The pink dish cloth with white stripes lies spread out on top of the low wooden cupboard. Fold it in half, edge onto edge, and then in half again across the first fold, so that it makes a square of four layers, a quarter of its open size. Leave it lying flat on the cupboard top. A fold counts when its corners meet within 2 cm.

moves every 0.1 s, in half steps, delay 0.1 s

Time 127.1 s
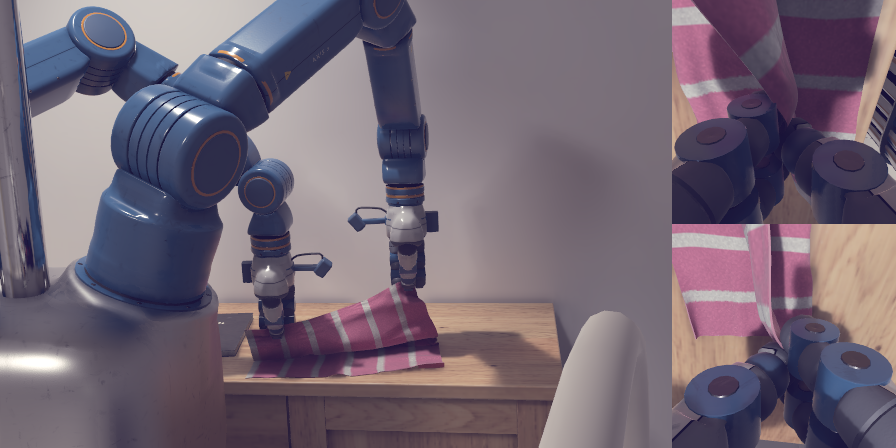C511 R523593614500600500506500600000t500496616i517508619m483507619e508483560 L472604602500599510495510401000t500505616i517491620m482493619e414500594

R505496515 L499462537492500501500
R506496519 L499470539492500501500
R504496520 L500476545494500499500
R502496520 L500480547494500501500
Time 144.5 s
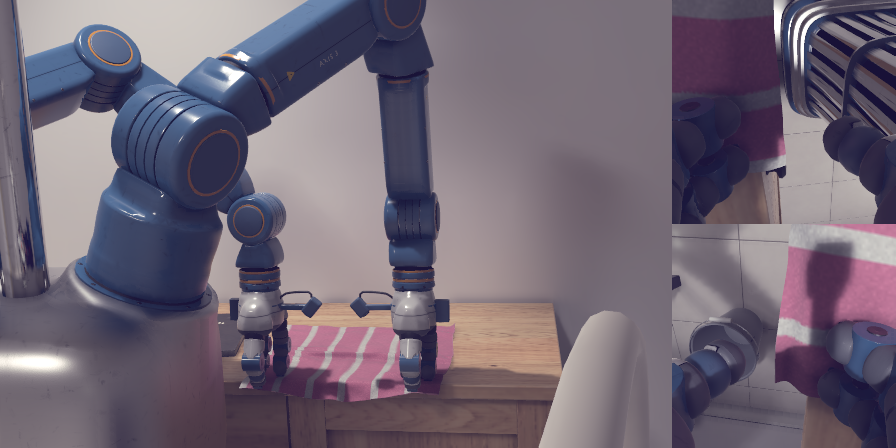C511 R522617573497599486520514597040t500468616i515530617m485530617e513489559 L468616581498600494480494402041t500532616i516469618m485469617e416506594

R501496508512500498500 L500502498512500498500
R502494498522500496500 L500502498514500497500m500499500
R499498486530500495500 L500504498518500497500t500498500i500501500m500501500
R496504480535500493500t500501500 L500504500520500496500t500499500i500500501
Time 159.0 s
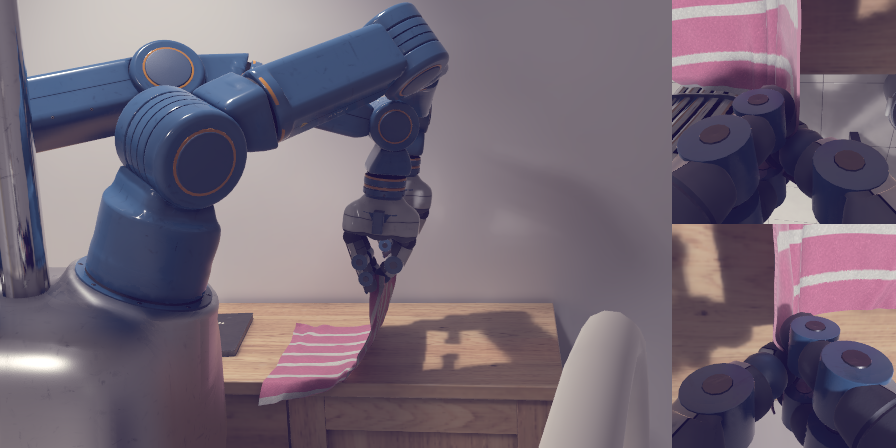C511 R520584635487599503403486518000t500496615i518507619m482506619e520505561 L510584582487599503598514483000t500504615i520496618m481495618e443513565

hold
hold
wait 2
R492508501499498492500 L494510501499500492500
R484520503495498485500 L486522503497500484500
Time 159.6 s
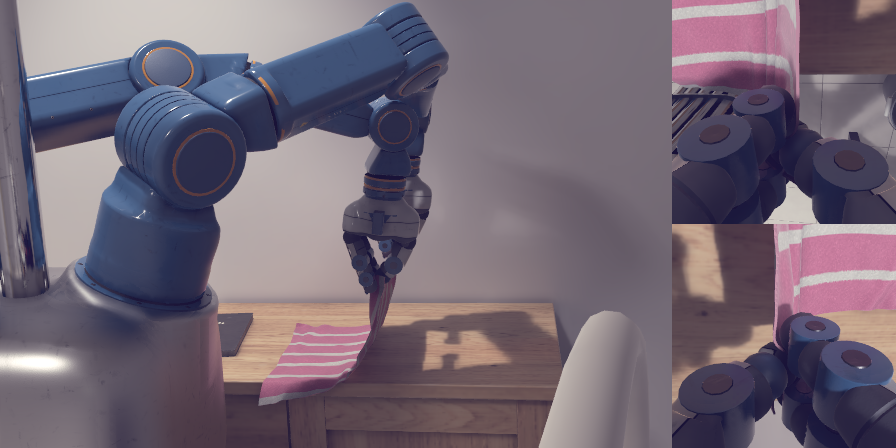C511 R520584635488599503402487518000t500496615i518507619m482506619e520505561 L510584581488599503598513483000t500504615i520496618m481495618e443513565

R472528505494500477500e478496524 L472528505494500477500
R458532506495498470500e469492532 L460532505493500471500
R448530505495498470500e461490540 L450530505495500470500
R440526505495498470500e453492543 L442528505495498472500
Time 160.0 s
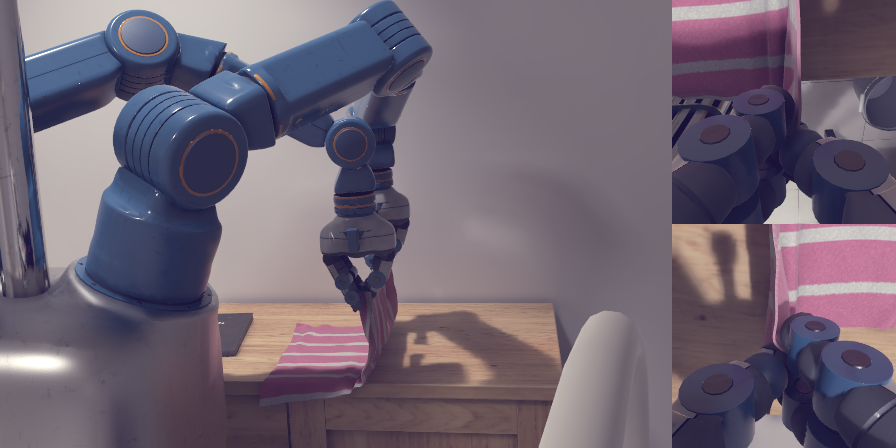C511 R512591636506600498402506517000t500496615i518507619m482506619e515504566 L503591583506600499598494483000t500504615i520496618m481495618e433503577

R438528505495498472500 L440528505495498472500
R440532505497498474500 L442532505495498474500
R444536506497500474500 L448536504495500474500e462480523
R446538506496500476500 L450540503496500476500
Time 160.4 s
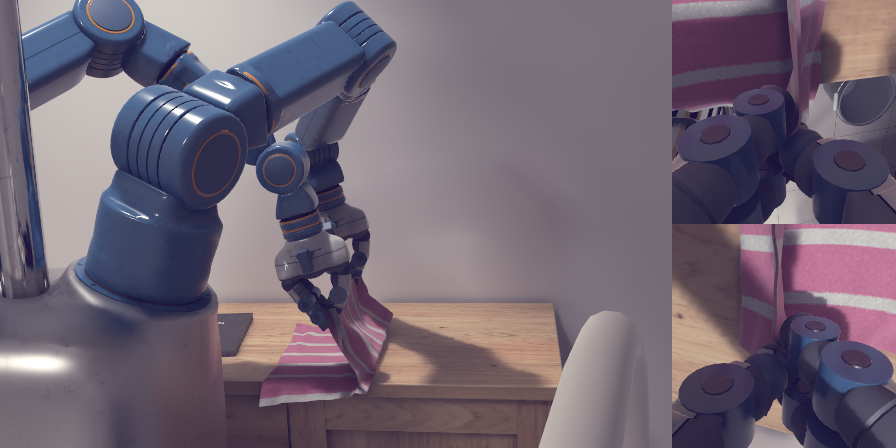C511 R499597638527596496405527515000t500496615i518507619m482506619e504504576 L490598584526596496595473485000t500504615i520496618m481495618e420494586

R450540505496498476500 L452542503496498476500
R454542504496498478500 L456542502496498478500
R460542503499500482500 L462540501497500482500
R468538502499500484500 L468538502497500484500
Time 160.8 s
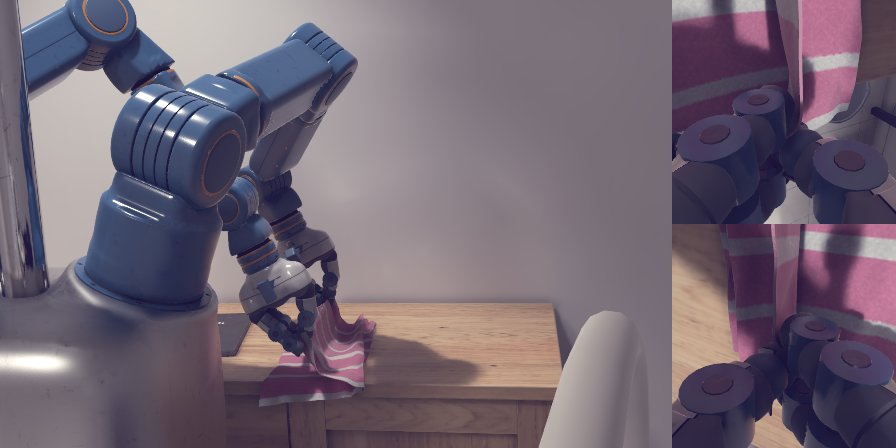C511 R488607639543590493411543513000t500496615i518507619m482506619e491510586 L480607585542590493589457486000t500504615i520496618m481495618e416492588

R476528500498500488500 L478530502498500488500
R482518501499498492500 L486520501499500492500
R492510501 L492510499
hold
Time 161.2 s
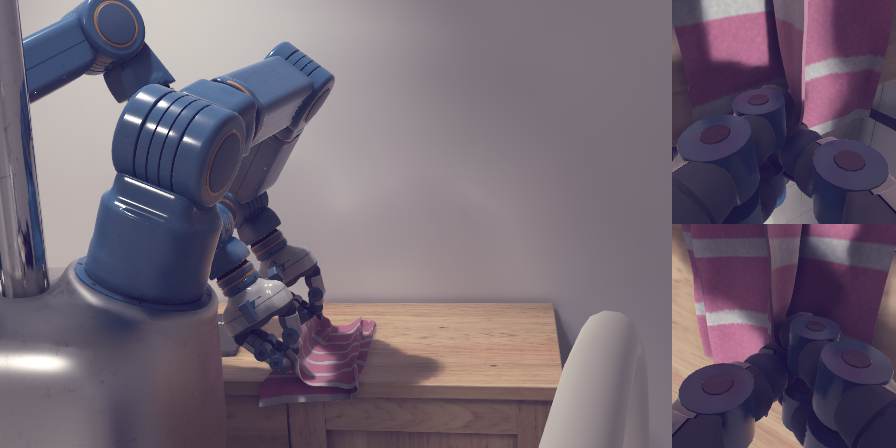C511 R484612639550587492414550513000t500496615i518507619m482506619e483516590 L476613586549587492586450487000t500504615i520496618m481495618e418494587

R500500498
hold
hold
hold
R492498501 L492500501
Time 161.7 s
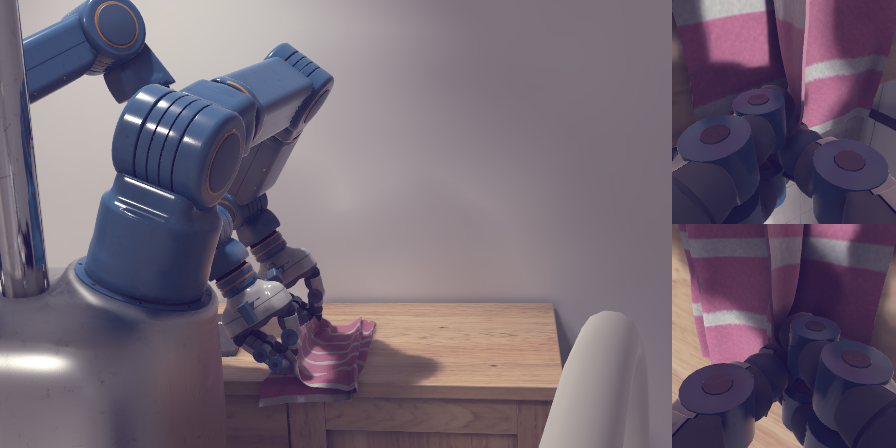C511 R483613639550586492414550512000t500496615i518507619m482506619e483516590 L475613586549587492586450487000t500504615i520496618m481495618e419495587

R484498503 L484500503
R478500504 L480498504
R478500504e492510503 L478498502
R480500502 L480500502
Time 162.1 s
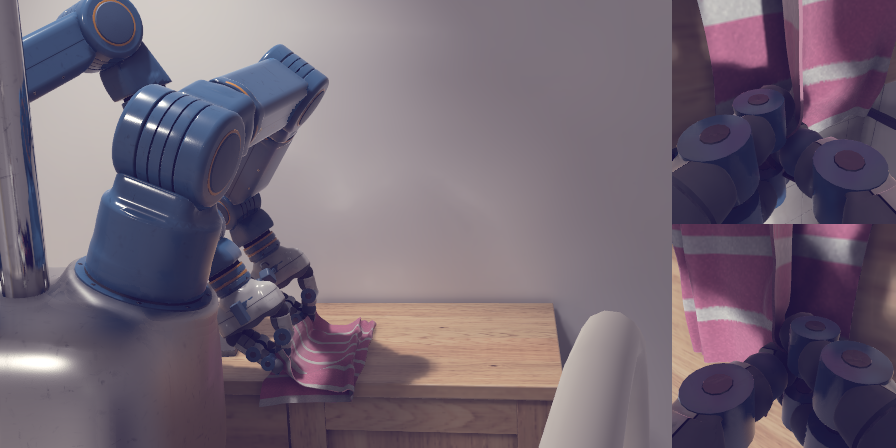C511 R480613640550586492414550512000t500496615i518507619m482506619e481516591 L472613586549587492586450487000t500504615i520496617m481495618e418494588

R484500501 L482500503
R486498503 L486498503
R490498502 L492500499
L498500498
